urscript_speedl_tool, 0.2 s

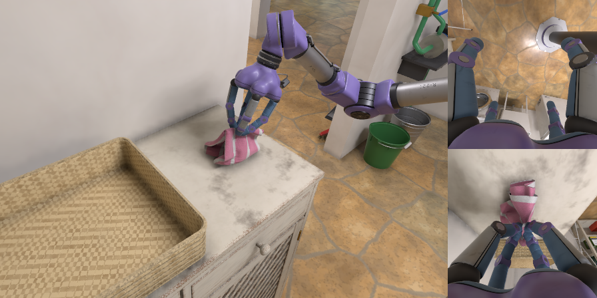R 66 527 724, -32 92 -24, -6 -28 -96, 2, tips 0 -11 179, 12 3 179, 2 10 180, -11 -3 180. L 536 323 -2, 0 100 0, -22 0 98, 195, tips 0 110 179, 110 0 179, 0 -110 179, -110 0 179. Camera 1632, 3 64 77, 100 -4 0

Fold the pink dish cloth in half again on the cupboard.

speedl(in_tool([0.107, 0.058, 0.073, 0.01, 0.01, -0.02]), a=5) # right
rq_move(255) # right
set_thumb([0.000, 0.000, 0.000]) # right
set_index([0.000, 0.000, 0.000]) # right
set_middle([0.000, 0.000, 0.000]) # right
set_ring([0.000, 0.000, 0.000]) # right
speedl(in_tool([0.000, 0.000, 0.000, 0.00, 0.00, 0.00]), a=5) # left
rq_move(0) # left
set_thumb([0.000, 0.000, 0.000]) # left
set_index([0.000, 0.000, 0.000]) # left
set_middle([0.000, 0.000, 0.000]) # left
set_ring([0.000, 0.000, 0.000]) # left
